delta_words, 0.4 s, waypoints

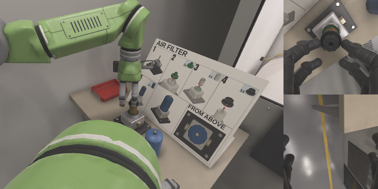R 47 340 90, 27 94 21, 73 -34 59, 126, tips 18 -74 147, 18 74 147, -18 74 147, -18 -74 147. L -18 334 437, 0 100 0, 3 0 -100, 31, tips 18 23 147, 18 -23 147, -18 -23 147, -18 23 147. Base. Camera 1338, 5 58 81, 100 -8 0

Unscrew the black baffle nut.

R right 0t500500500i500500500m500500500r500500500 L right 0 ccw 3 close 23t500491500i500509500m500507500r500492500 B500500500
